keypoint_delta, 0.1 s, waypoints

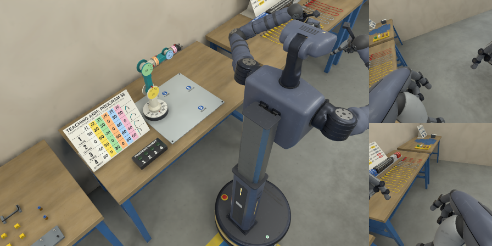R 702 936 1204, -37 82 44, 76 0 65, 46, tips 15 5 124, 15 89 126, 6 44 75, -10 40 66, -22 39 60. L 617 936 1303, 26 92 -31, -76 0 -65, 40, tips 15 -9 125, 16 -85 126, 6 -44 74, -10 -40 66, -21 -39 60. Base. Camera 2232, -7 77 64, 100 9 0

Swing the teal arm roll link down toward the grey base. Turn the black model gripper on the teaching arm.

R499501503497500495503499502t500499501i500500500m500500500r500500500l500500499 L500501502496499495503499501t500500500i500500500m500500500r500500500l500500500 B537504619
